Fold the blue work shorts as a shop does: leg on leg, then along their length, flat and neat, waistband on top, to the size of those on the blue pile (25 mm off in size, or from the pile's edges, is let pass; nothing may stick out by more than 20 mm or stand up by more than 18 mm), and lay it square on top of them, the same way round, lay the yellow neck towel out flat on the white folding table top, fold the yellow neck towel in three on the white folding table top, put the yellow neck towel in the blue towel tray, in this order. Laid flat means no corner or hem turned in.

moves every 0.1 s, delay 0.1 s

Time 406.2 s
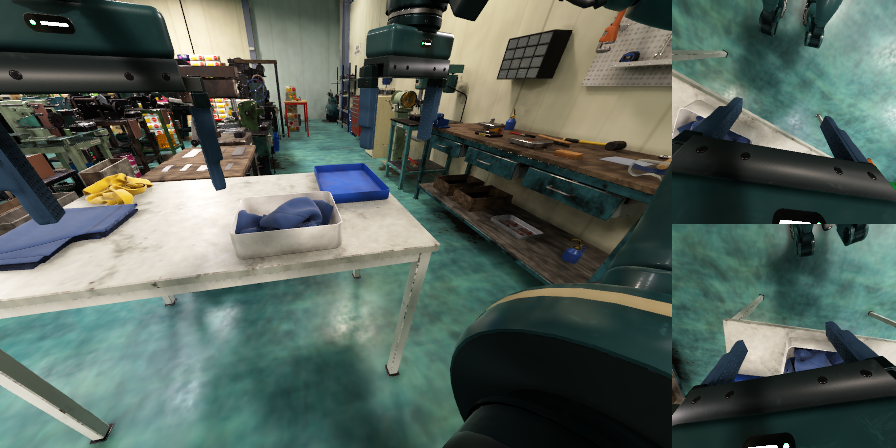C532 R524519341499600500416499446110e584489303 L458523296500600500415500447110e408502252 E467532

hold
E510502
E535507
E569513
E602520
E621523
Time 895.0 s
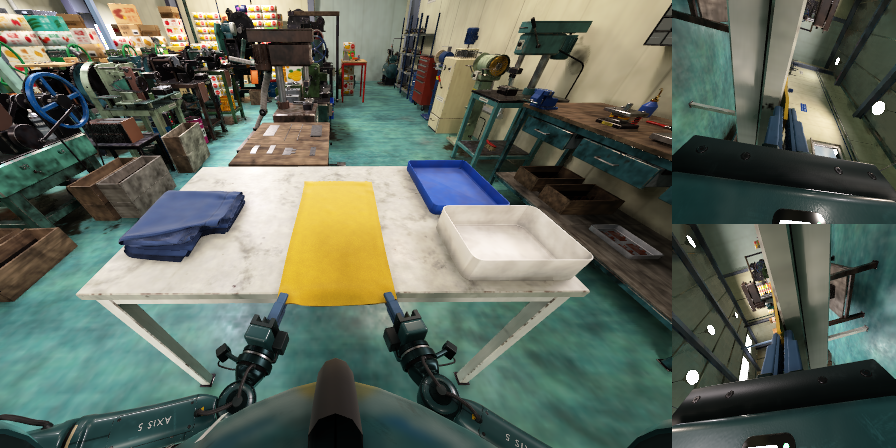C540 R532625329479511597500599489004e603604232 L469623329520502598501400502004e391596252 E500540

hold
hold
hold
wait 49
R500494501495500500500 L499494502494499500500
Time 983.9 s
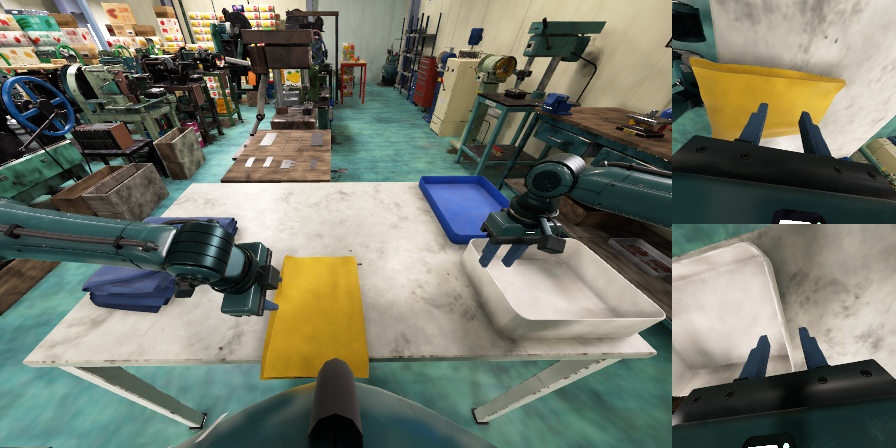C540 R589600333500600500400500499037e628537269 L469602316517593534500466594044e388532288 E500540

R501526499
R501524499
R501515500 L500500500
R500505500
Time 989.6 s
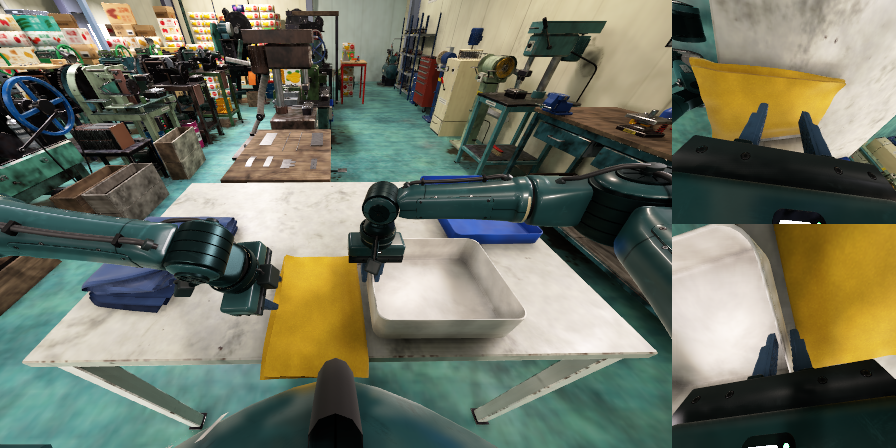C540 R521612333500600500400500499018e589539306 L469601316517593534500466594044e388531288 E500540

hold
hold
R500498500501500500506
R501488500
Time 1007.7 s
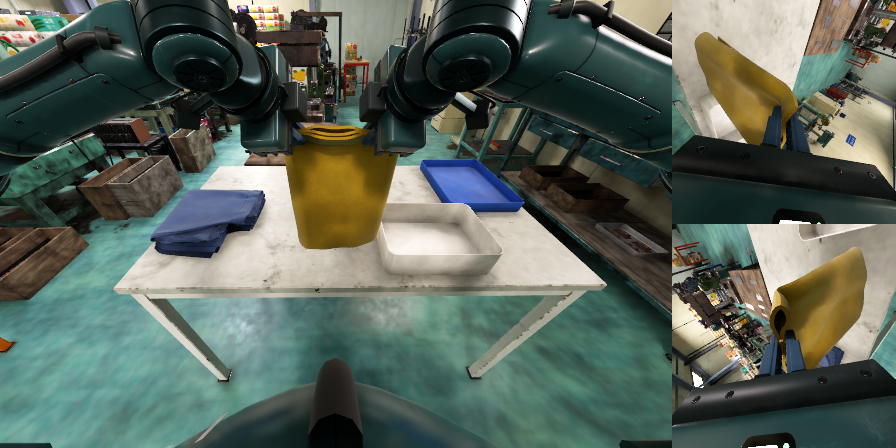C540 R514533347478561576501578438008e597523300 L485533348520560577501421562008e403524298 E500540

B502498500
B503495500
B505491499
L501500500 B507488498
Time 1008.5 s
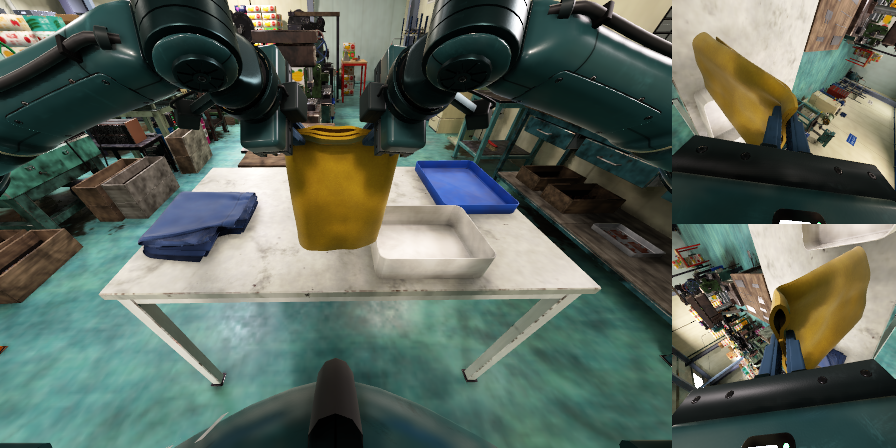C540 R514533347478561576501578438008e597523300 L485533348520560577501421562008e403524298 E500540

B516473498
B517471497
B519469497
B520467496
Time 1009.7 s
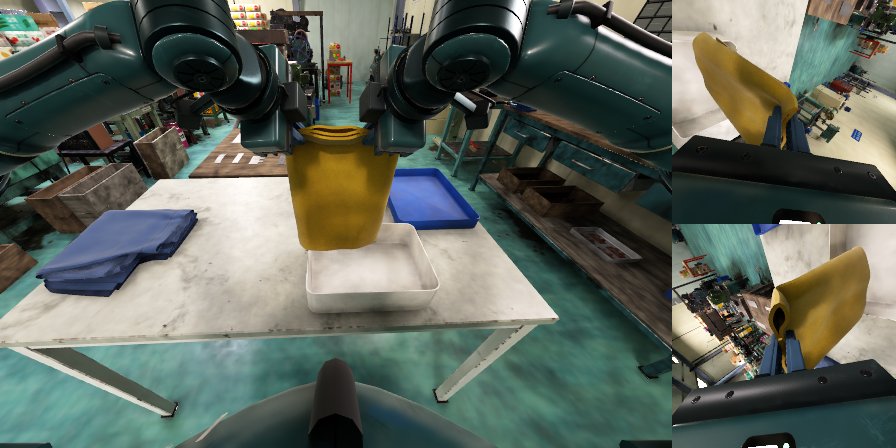C540 R514533347478561576501578437008e597523300 L485533348520560577501421562008e403524298 E500540

B525459496
B524460496
B524460495
B523461496
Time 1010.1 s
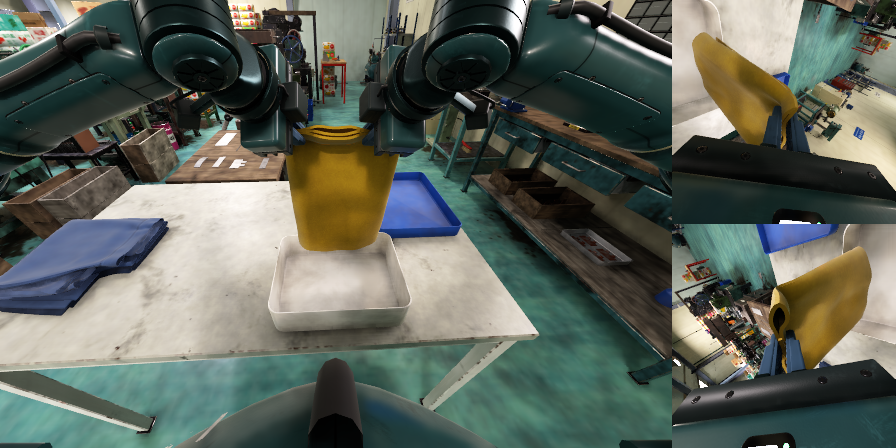C540 R514533347478561576501578437008e597523300 L485533348520560577501421562008e403524298 E500540

B523462496
B521465496
B521466496
B519468497
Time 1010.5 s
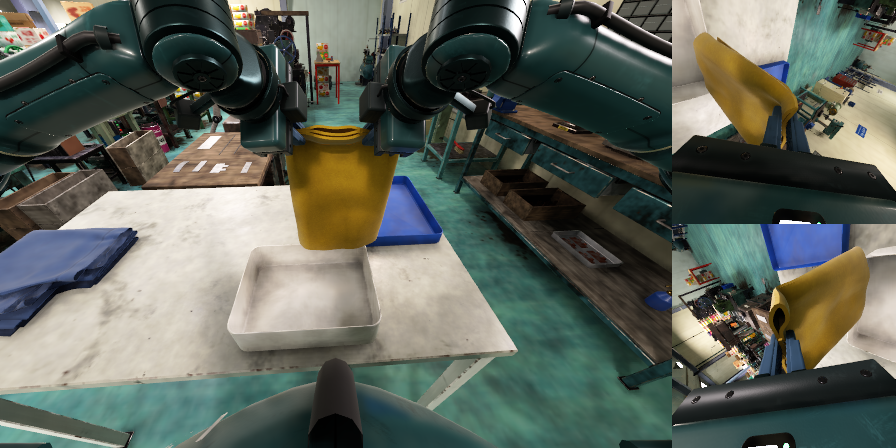C540 R514533347478561576501578438008e597523300 L485533348520560577501421562008e403524298 E500540

B518471497
B516473497
B515475498
B513478498
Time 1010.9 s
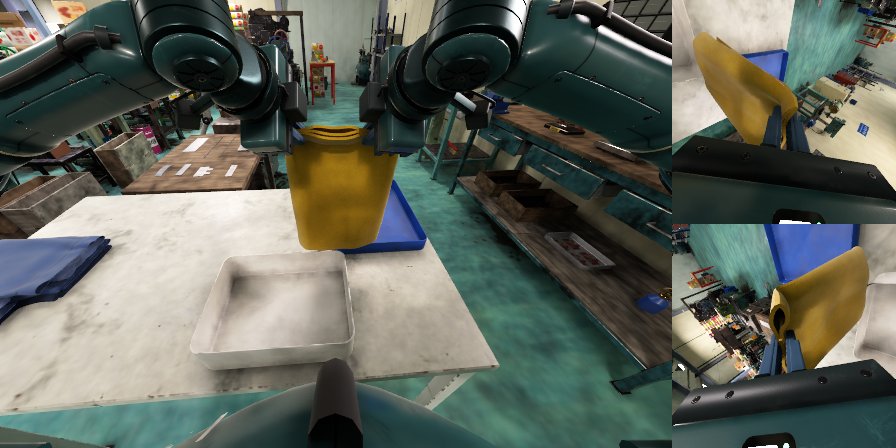C540 R514533347478561576501578438008e597523300 L485533348520560577501421562008e403524298 E500540

B512482498
B510485498
B508488499
B505490499
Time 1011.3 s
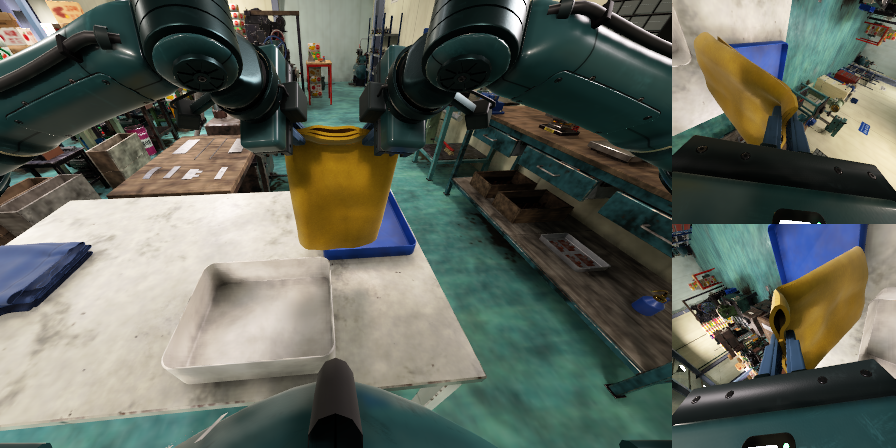C540 R514533347478561576501578438008e597523300 L485533348520560577501421562008e403524298 E500540

B503494500
hold
hold
hold
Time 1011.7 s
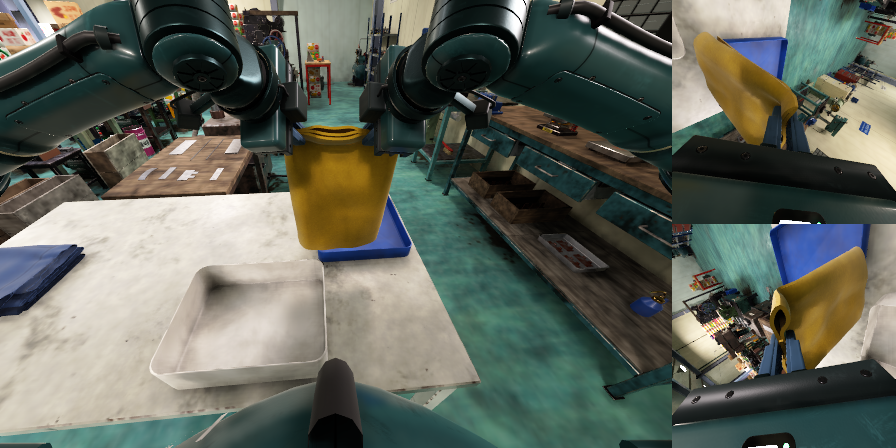C540 R514533347478561576501578438008e597523300 L485533348520560577501421562008e403524298 E500540

hold
hold
hold
hold
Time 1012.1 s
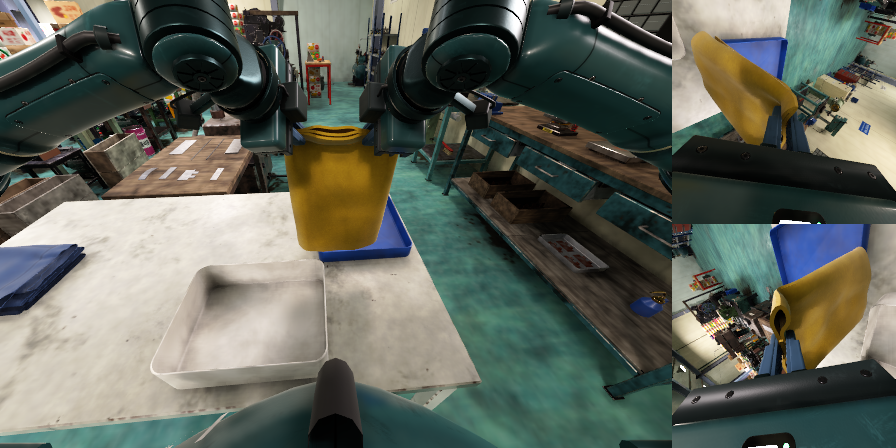C540 R514533347478561576501578438008e597523300 L485533348520560577501421562008e403524298 E500540

hold
hold
hold
hold
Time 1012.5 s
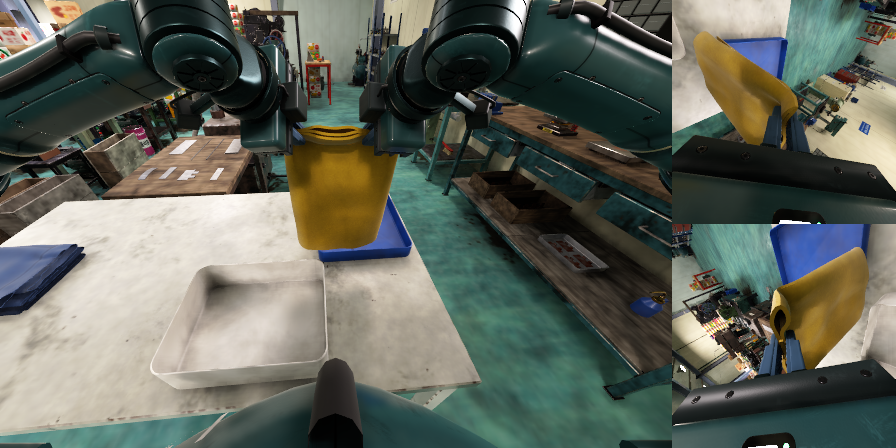C540 R514533347478561576501578438008e597523300 L485533348520560577501421562008e403524298 E500540

hold
hold
hold
hold
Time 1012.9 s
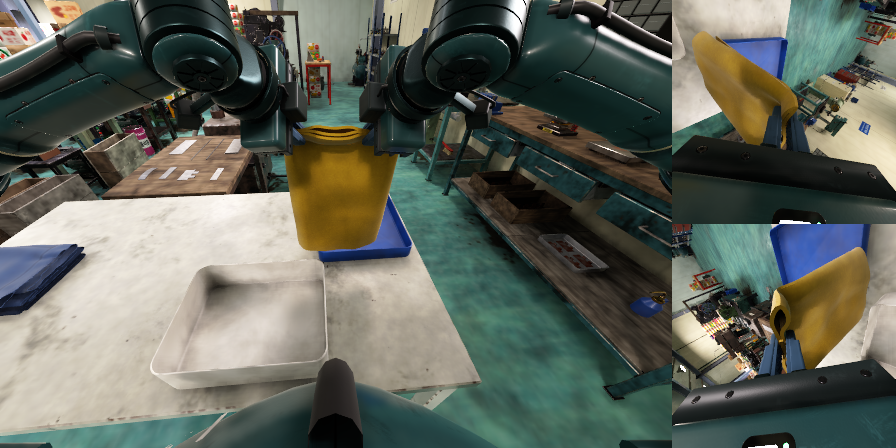C540 R514533347478561576501578438008e597523300 L485533348520560577501421562008e403524298 E500540

hold
R502500508501500500500 L502500507501500500500
R505500517503500500500 L505500515503499500500
R507501523503499500500 L506501521503499500500
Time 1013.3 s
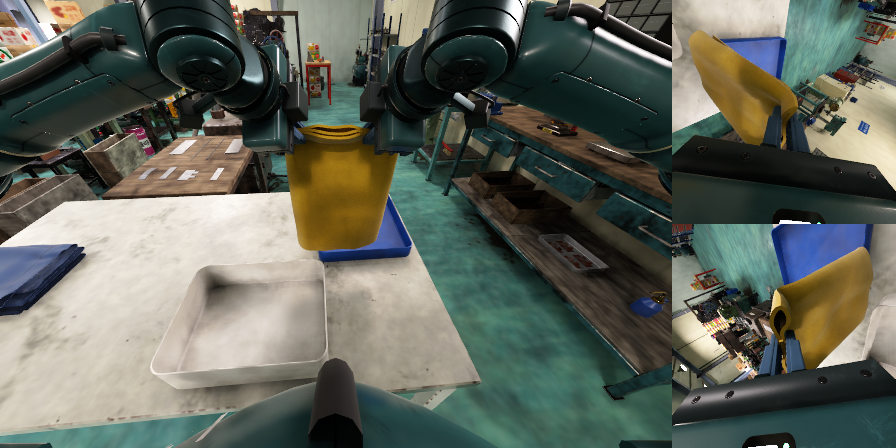C540 R514533349479560577501579438008e597523300 L485533350520560578500421561008e404524299 E500540

R508501525504499501500 L507501523503499500500
R508501525504499501500 L508500524504500500500
R509501525504500500500 L509500525504500501500
R509500526504500500500 L509501526504499500500
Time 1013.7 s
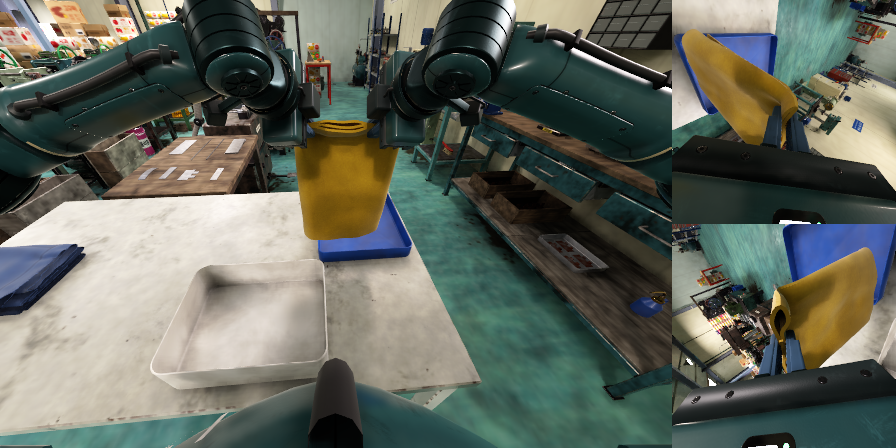C540 R518534359477556579502582442008e599526299 L489533360519556581500418557008e407525301 E500540

R508500527504499500500 L509501526504499500500
R508500528504499500500 L508501527504499500500
R508500528504499501500 L507501527504500500500
R508501528504499501500 L506501527504500500500
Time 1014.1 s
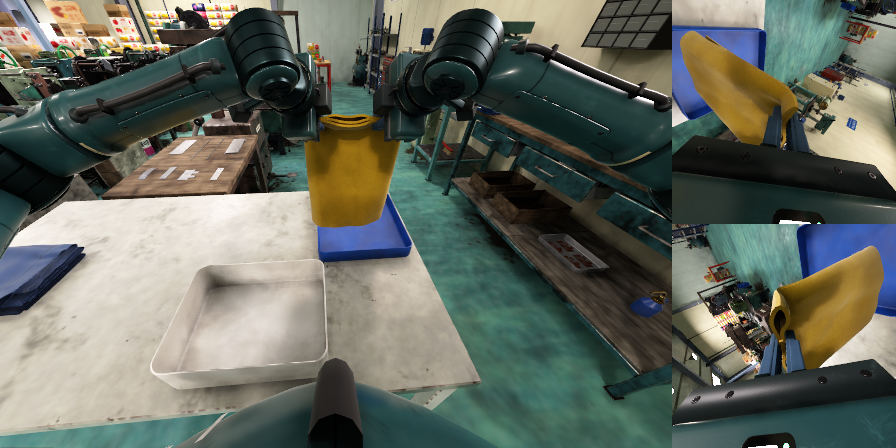C540 R521534371476552582502585447008e600529299 L492534371518552584499415553008e413527304 E500540

R508500528504499500500 L505501526504499500500
R507500527504500500500e498502502 L506501526504499500500
R506501528504500500500 L506501527504499500500
R505501528505499500500 L505501527505499500500
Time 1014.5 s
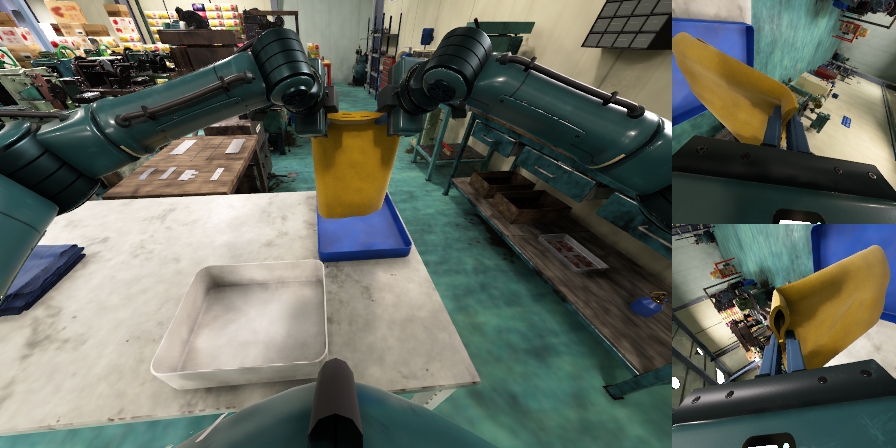C540 R524535382475548584502587451008e599532300 L495535382517548586499413549008e418529306 E500540

R504502528506499501500 L505501527506499501500
R505502529507500501500 L505501527507499501500
R504503530508499500500 L505501528507499500500
R503503530508499500500 L504503529507499500500
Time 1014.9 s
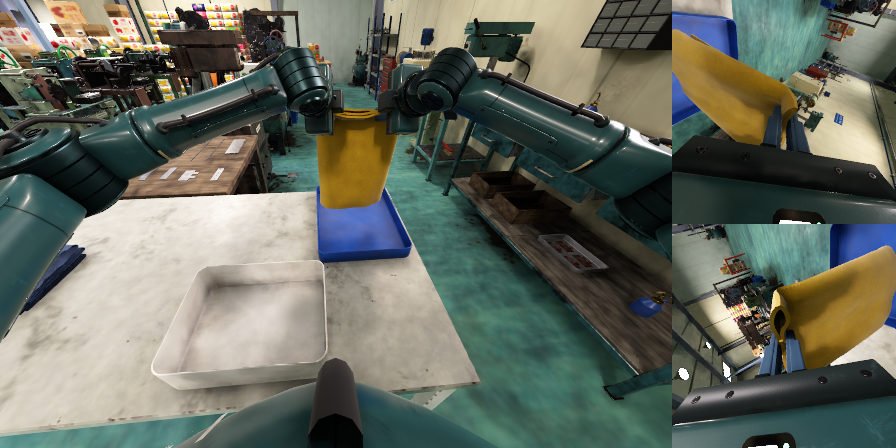C540 R526536395474541587502591458008e597535302 L497535393515541590499409542008e423531309 E500540

R503504530507499501500 L505503529508500501500e514504503
R503503529507499501500e490505505 L505504528508500501500
R504504528507500500500 L504503528507499500500
R503503528507500500500 L503504528507499500500
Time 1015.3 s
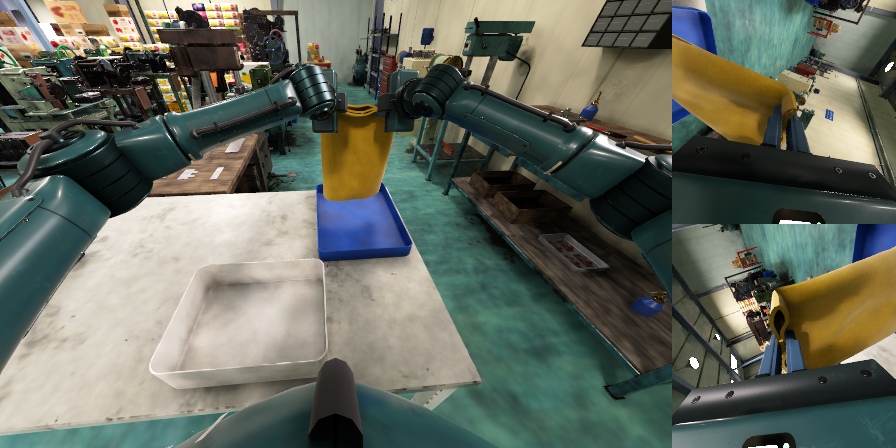C540 R527536407473533591502594467008e593536304 L499535406514532594499405532008e430531310 E500540

R503504527507499501500 L502505526507499500500
R503506526507499501500 L502507525507500500500
R503507525507499500500 L502507523507500500500
R502509523507500500500 L501510522507499500500e518507502
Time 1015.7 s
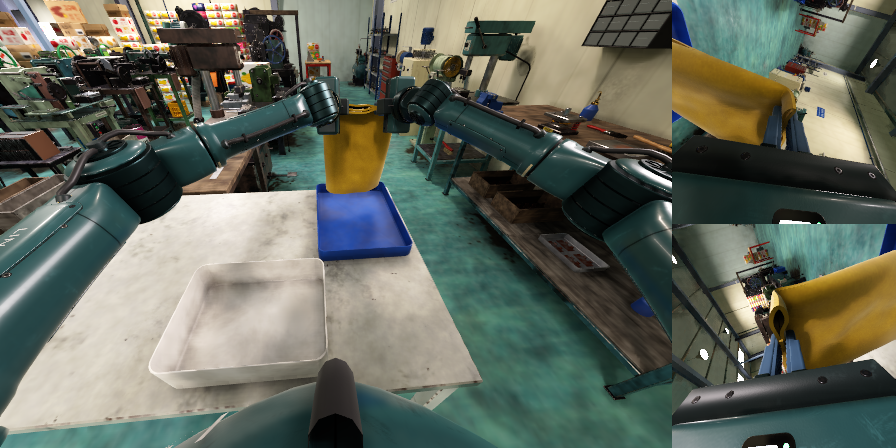C540 R528538418472524593502597475008e587539307 L499537417514523596499403524008e438535312 E500540

R501512521507500501500 L500512521507499500500
R501516519508500501500 L500515521507500501500
R500518518507500501500 L499519520507500501500
R500517517507500500500 L499517517507500500500
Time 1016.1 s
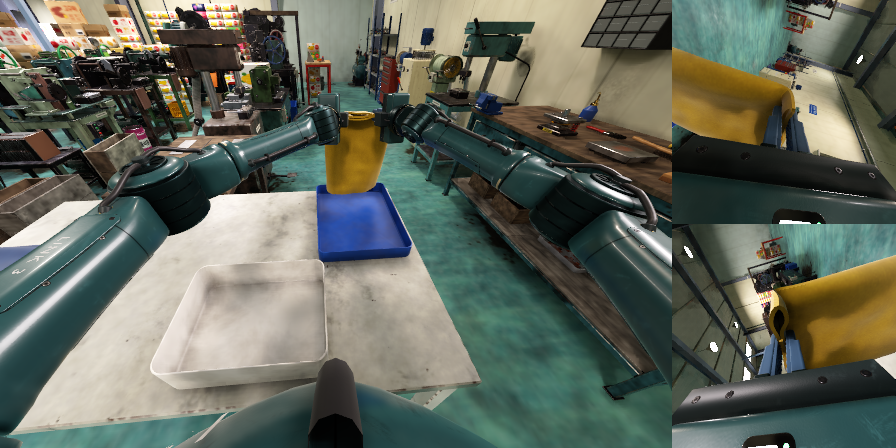C540 R529545427471515595502599485008e581544309 L500544426513514598500401514008e445540312 E500540

R500513514507500500500 L499514514506500500500
R500509508 L499509508504500500500
hold
hold
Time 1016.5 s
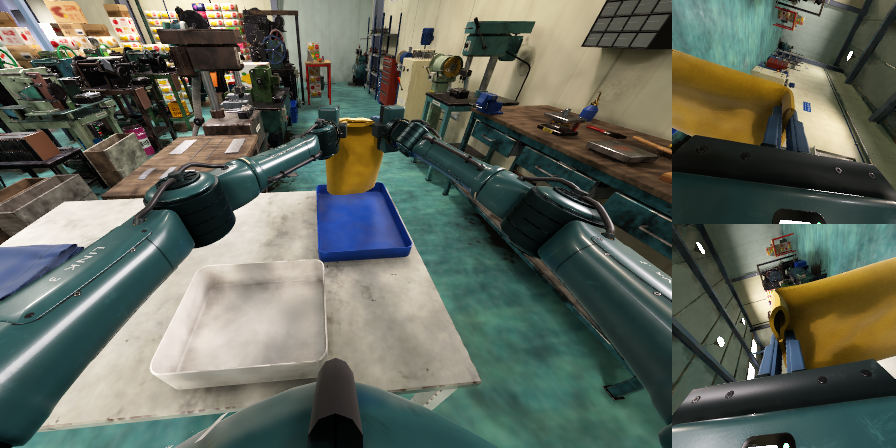C540 R528550432471508595501600492008e574550310 L499550431513508599500400508008e453545311 E500540

hold
R501499500 L500499500
hold
R501499500501500500500
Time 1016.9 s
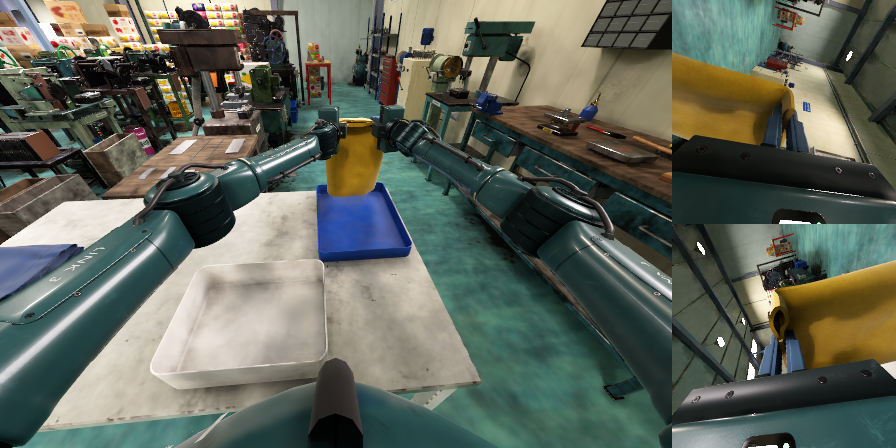C540 R529550432471508595501600492008e574550311 L499549430513508599500400508008e453545311 E500540

L500499499501500500500
R500499500
hold
hold
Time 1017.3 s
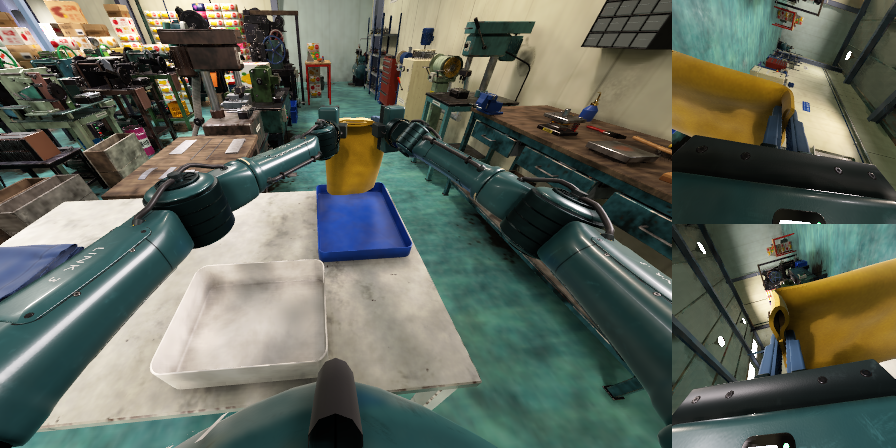C540 R529550432471508595501600492008e574550311 L499549430513507599500400507008e453545311 E500540

hold
hold
hold
hold
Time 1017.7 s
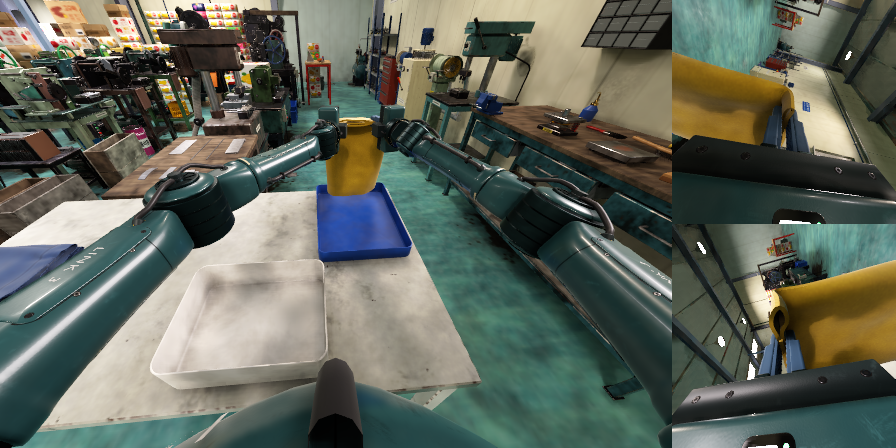C540 R529550432471508595501600492008e574550311 L499549430513507599500400507008e453545311 E500540

hold
hold
hold
hold
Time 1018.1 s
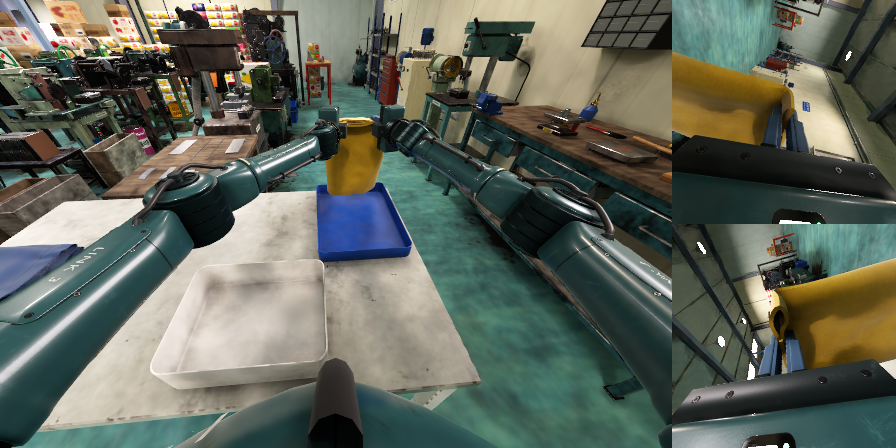C540 R529550432471508595501600492008e574550311 L499549430513507599500400507008e453545311 E500540

hold
hold
hold
hold
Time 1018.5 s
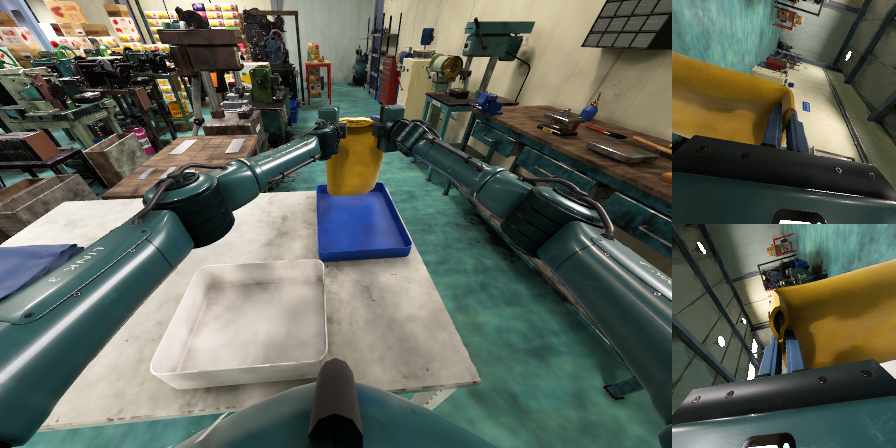C540 R529550432471508595501600492008e574550311 L499549430513507599500400507008e453545311 E500540

hold
hold
hold
hold
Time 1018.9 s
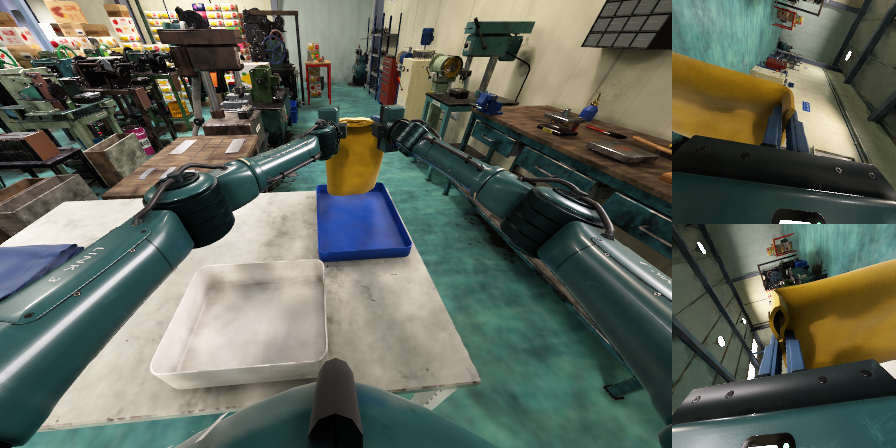C540 R529550432471508595501600492008e574550311 L499549430513507599500400507008e453545311 E500540

hold
hold
hold
hold
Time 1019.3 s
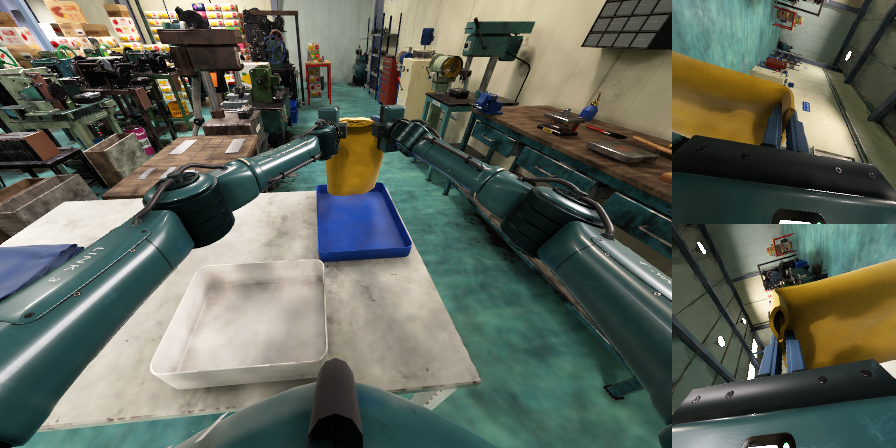C540 R529550432471508595501600492008e574550311 L499549430513507599500400507008e453545311 E500540

hold
hold
hold
hold
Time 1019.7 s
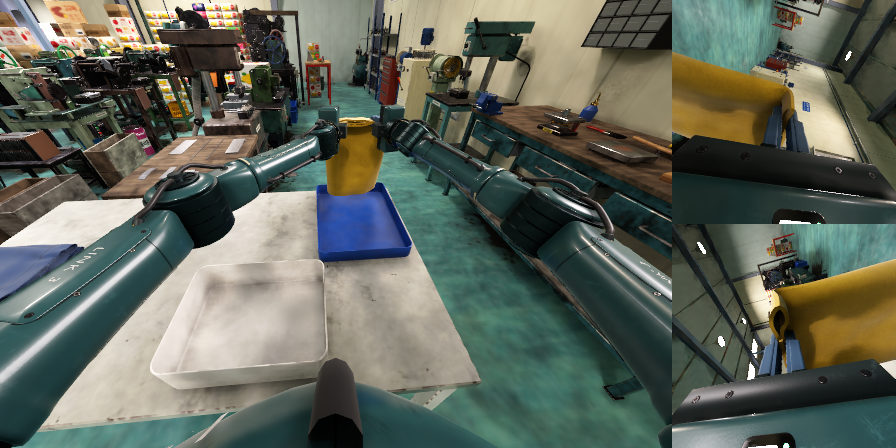C540 R529550432471508595501600492008e574550311 L499549430513507599500400507008e453545311 E500540

hold
hold
R501504500 L500504500
R501510501 L500509501
R501514502 L501514501
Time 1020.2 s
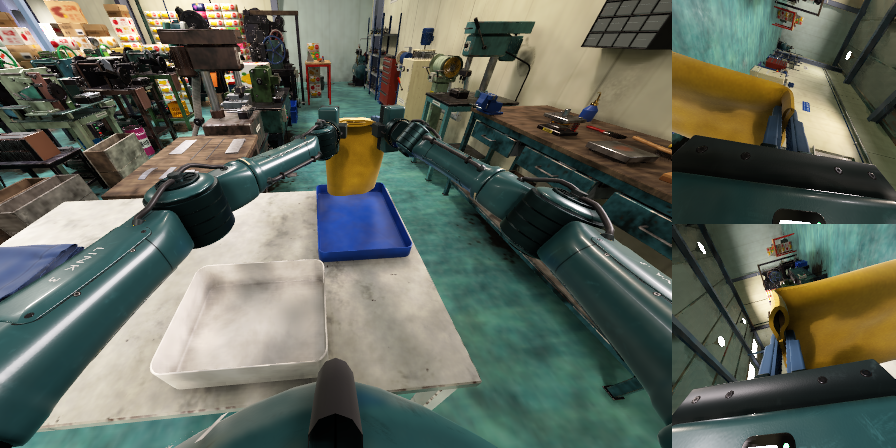C540 R529550432471508595501600492008e574550311 L499550430513507599500400507008e453545311 E500540

R501515502 L501514502
R501514501 L501514501
R500513501 L500513501
R500511499499500500500 L501512499499500500500
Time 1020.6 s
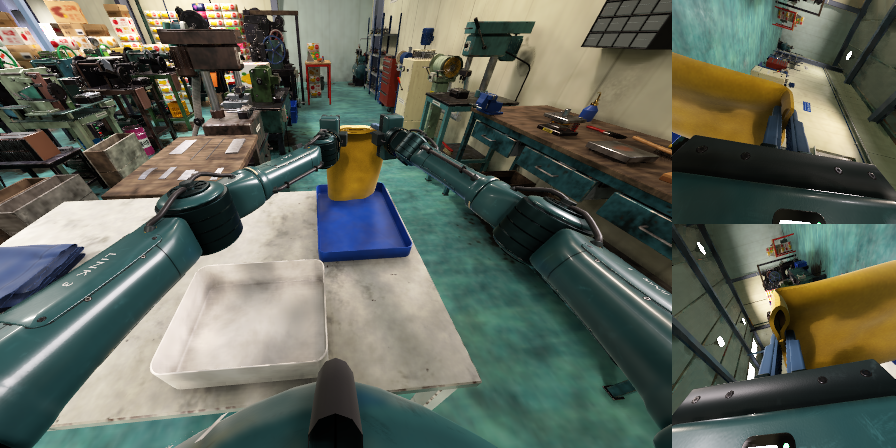C540 R529556432471508595501600492008e572554310 L500556431513507599500400507008e455548311 E500540

R500509497497501500500 L501511497497500500500
R501509494496501500500 L501510494495500500500
R500509492495500500500 L500509492495500500500
R501509491495499499500 L501509491495500500500
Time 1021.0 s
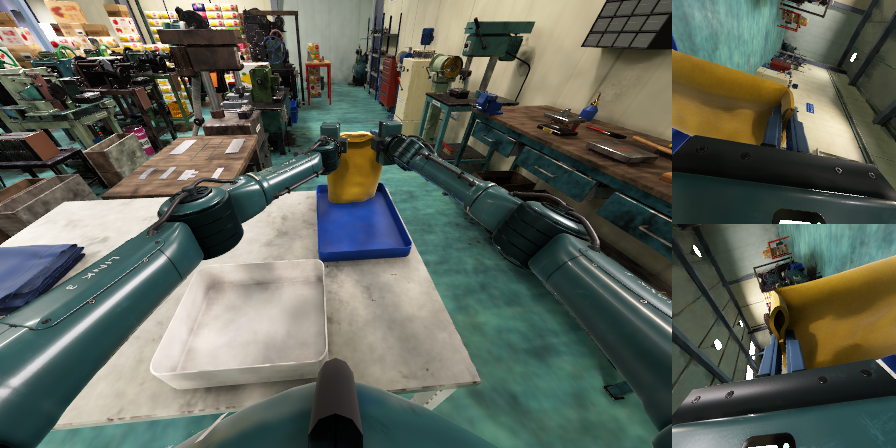C540 R529560432472511595501599489008e573556310 L500560430513510599500401510008e454550311 E500540

R501509491495499499500 L501509491496500500500
R501510490495500500500 L501509491495500500500
R501510490495500500500 L500510491495500499500
R501511490495500500500 L500510490495500499500
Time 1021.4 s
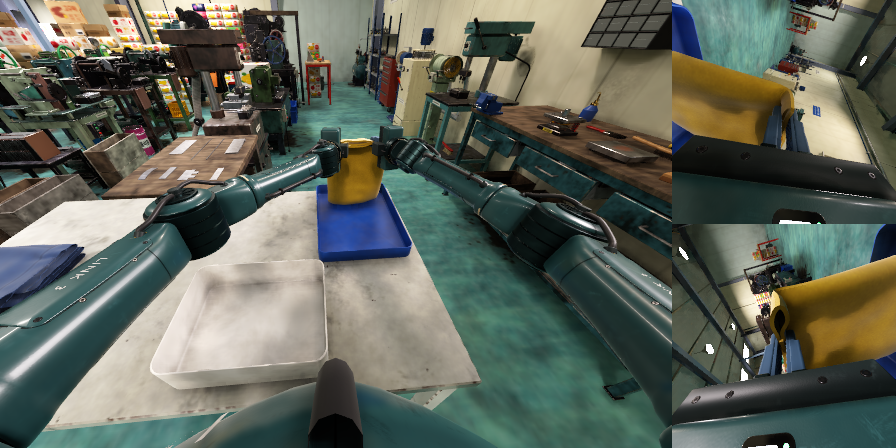C540 R529564428471518594502598482008e578555309 L500564427513517598500401517008e449551311 E500540

R501511489495500499500 L501511490495500500500
R501511490495500499500 L501511490495500500500
R501511491495500500500 L501511491495500500500
R501512494494500500500 L500512492494500500500
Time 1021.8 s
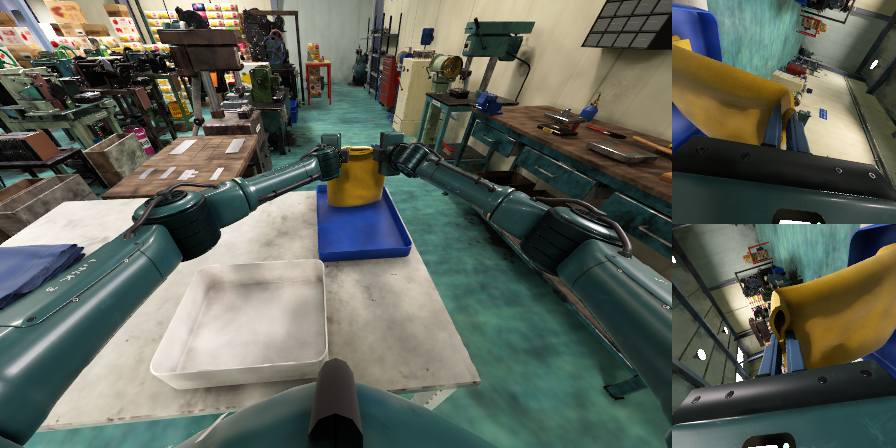C540 R530568424472524593503597476008e583556307 L501568423513523596499403524008e445552311 E500540

R501513495493500499500 L499513494493500499500
R500514496493500499500 L500514495493500499500
R499515495493500499500 L501514496493500499500e501497500
R500515496493500500500 L501513495493500500500
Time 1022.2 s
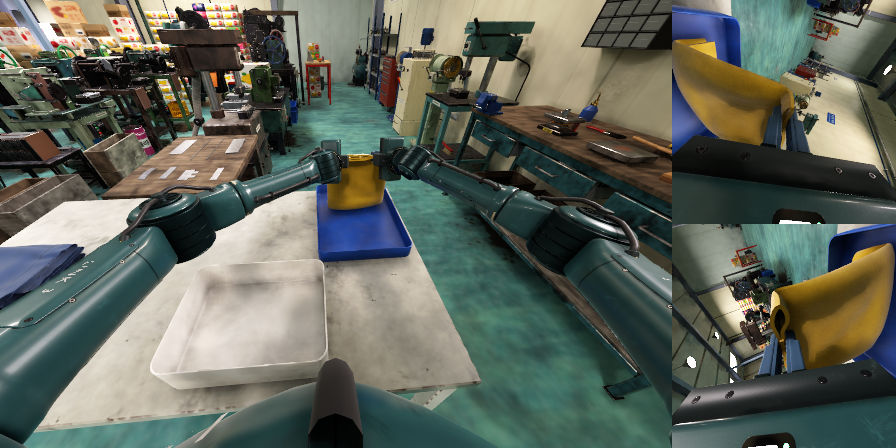C540 R530574421472533590503594467008e584555307 L501574419513532594498405533008e444553311 E500540

R500513495493500500500 L501511495493500500500
R501513494493500500500 L501512493494500500500
R501511492494500499500 L501512492494500499500
R501510491494500499500 L501512491494500499500
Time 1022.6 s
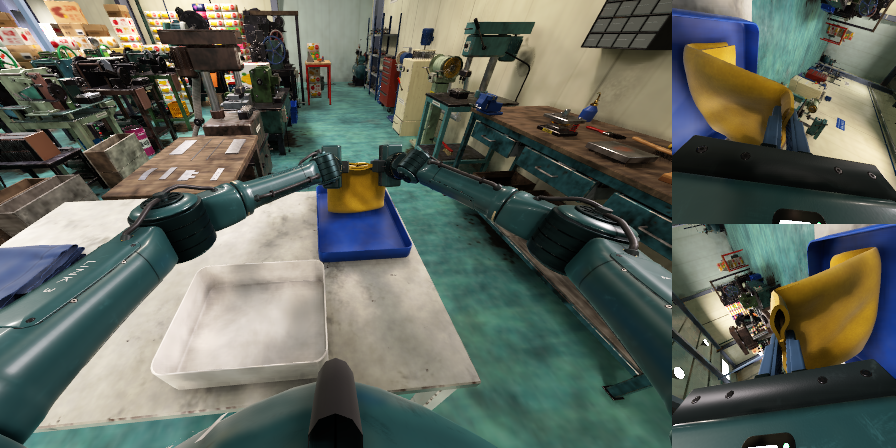C540 R530581419472541587503591458008e584555307 L501580417513540591498409541008e444553311 E500540

R501510489493500499500 L501511490493500500500
R501511489494500500500 L501511490493500500500
R501511489494500500500 L500510490494500499500
R500512489494500500500 L500511489494500499500
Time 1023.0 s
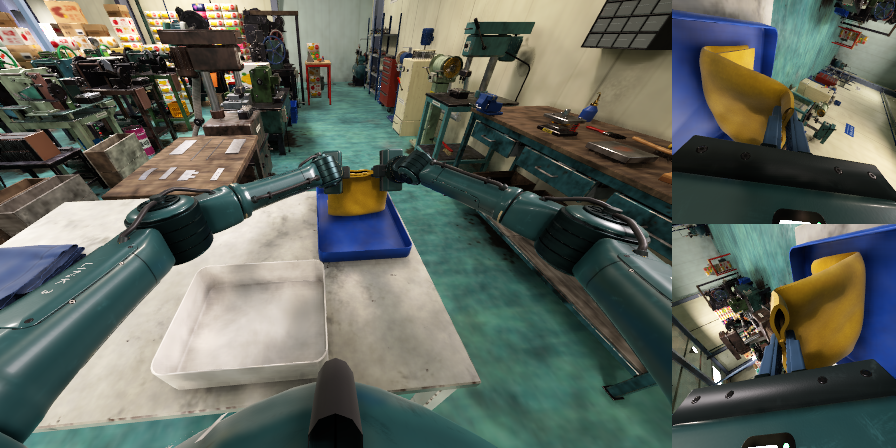C540 R531585415472548583504587451008e587555306 L502584413514548587497413549008e442554311 E500540

R500510490494500499500 L500510489493500500500
R501510490493500499500 L501510490493500500500
R501507492494500500500 L500508492494500499500
R500504495496500500500 L500505495
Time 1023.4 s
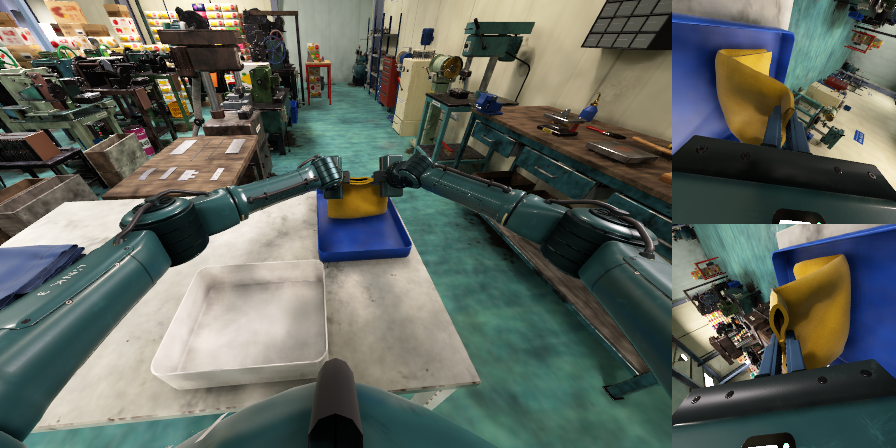C540 R531589410473556579505582443008e588555305 L502589409514555582497417556008e440554311 E500540

L500502498498500500500
hold
hold
hold
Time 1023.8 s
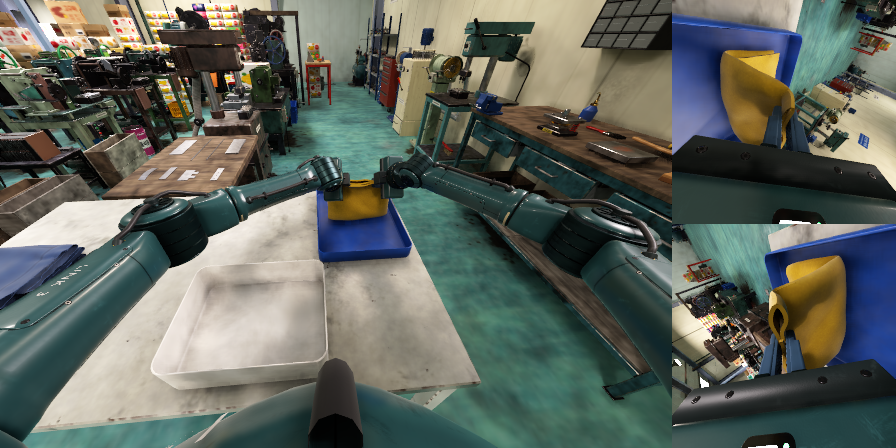C540 R531590409473558577505580441008e589555305 L502590408514558580496419559008e440555311 E500540

hold
hold
R499501500
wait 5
R501504496497500500500e502496500 L500504496498500500500
R501508492495500499500 L500508493495500499500
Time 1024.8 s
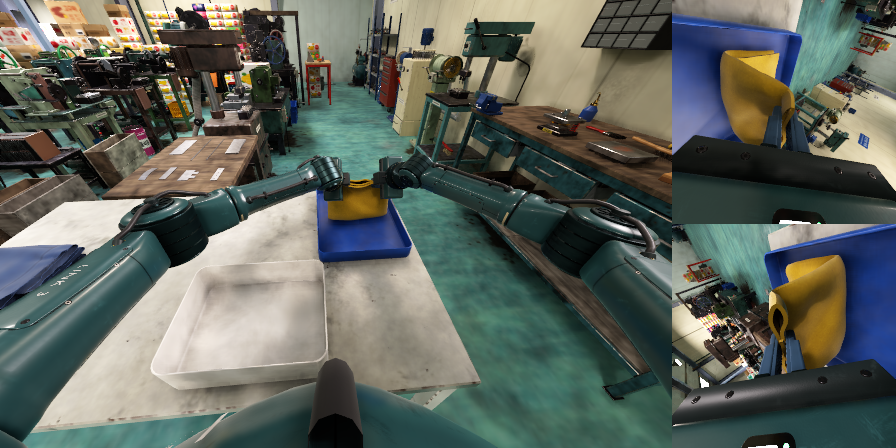C540 R531590409473558577505581441008e588555305 L502590408514558580496419559008e440555311 E500540

R501510490494500499500 L500511490494500499500
R501512489494500499500 L500511489494500500500
R501513489494500500500 L500512488494500500500
R501513488494500500500 L501512489493500499500
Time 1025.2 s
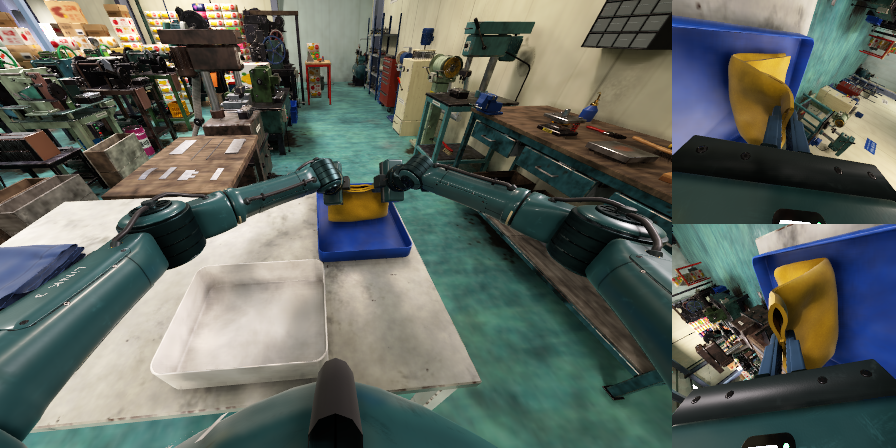C540 R531594406473564572506576435008e590554305 L502594404515563576496423564008e439556311 E500540

R501513488493500500500 L501513488493500499500
R501513488493500499500 L501513487494500500500
R500512488494500499500 L501513487494500500500
R501512487494500499500 L501513487494500500500e497501500
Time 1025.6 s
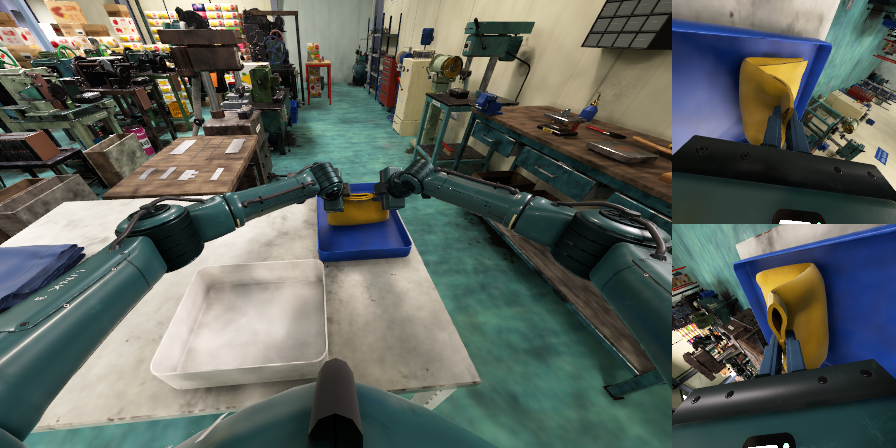C540 R531599401474570567506570429008e591555304 L502599399515569571495429571008e438557310 E500540

R501512487494500500500 L501512487494500499500
R501512486494500500500 L501512487494500499500
R501512486494500500500 L502513486493500500500
R501513485494500499500 L502513485494500500500
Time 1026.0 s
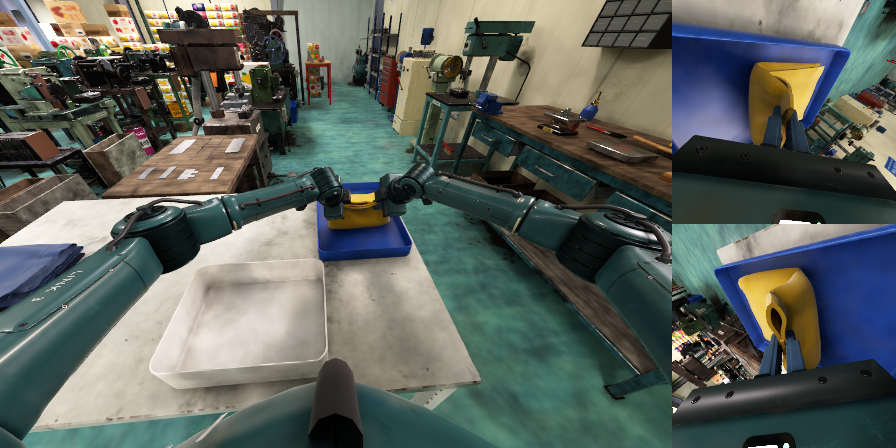C540 R532603396474574562506565424008e593555303 L503603394516574566495434575008e436558310 E500540

R501513485494500499500e504499498 L502512485494500500500
R501512485494500500500 L500512486494500499500
R501511486494500500500 L501512486494500499500
R501513486494500500500 L501513486494500500500
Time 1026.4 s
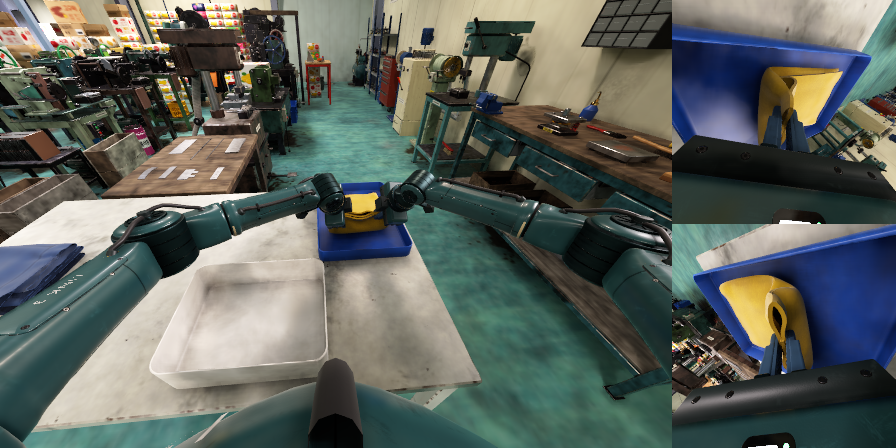C540 R532608389475580555507558419008e595555302 L503608388516580558494442581008e435560309 E500540

R500513485494499499500 L501512486494500500500
R501513485494500499500 L501513485494500500500
R501513485494500500500 L501514484494500499500
R501514485494500500500 L501514485494500499500
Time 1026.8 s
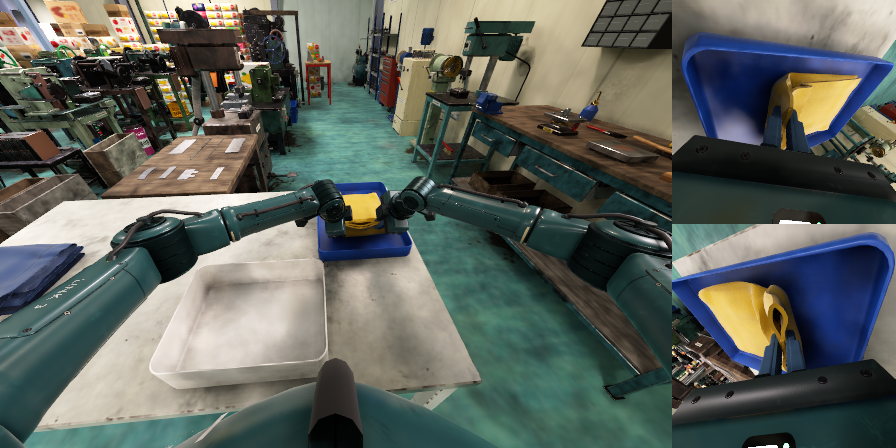C540 R533614383475584548507551415008e596557301 L504614382516584552494448585008e434562309 E500540

R502513486494500499500 L501512487494500499500
R502510488494500499500 L502510489494500500500
R501505493 L501506493
R500502497498500500500 L501502497
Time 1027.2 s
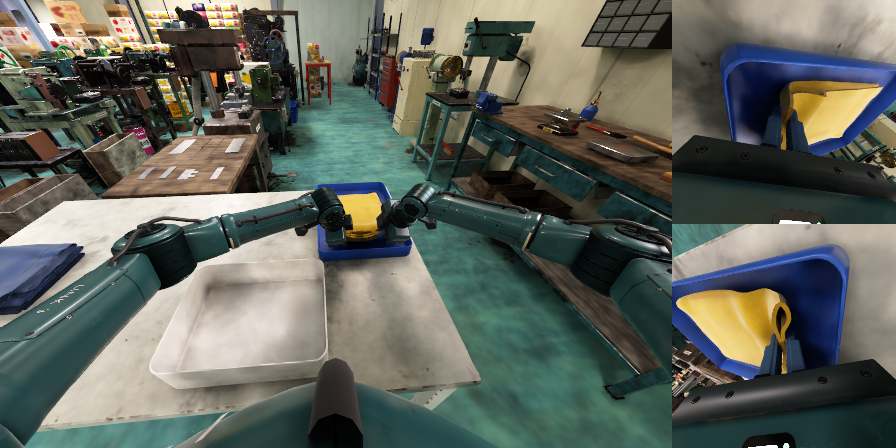C540 R533619377476588542507545411008e597558300 L504619376517588545494455589008e434564308 E500540

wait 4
L500501500
hold
hold
hold
R500501499 L500501499
R500502497500500500500 L500502497500500500500
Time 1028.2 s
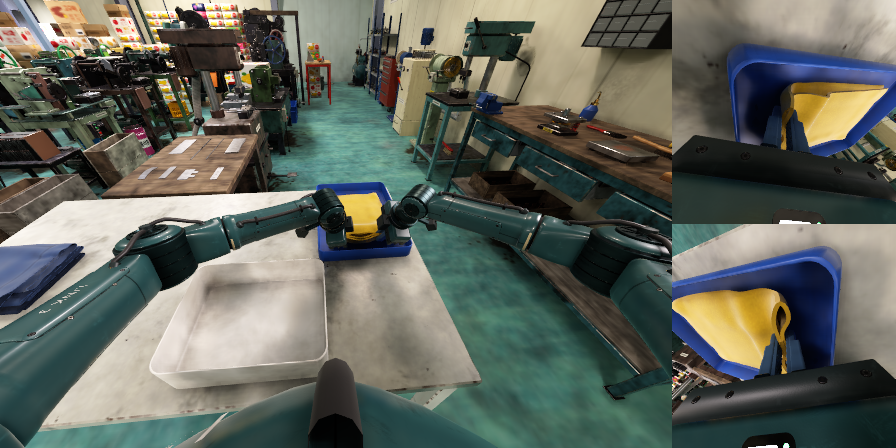C540 R533619377476588541507543410008e597558300 L505620375517588545494456590008e434565308 E500540

R500502496501500500500 L500502496
R500502496 L500502497501500500500
hold
L500501499
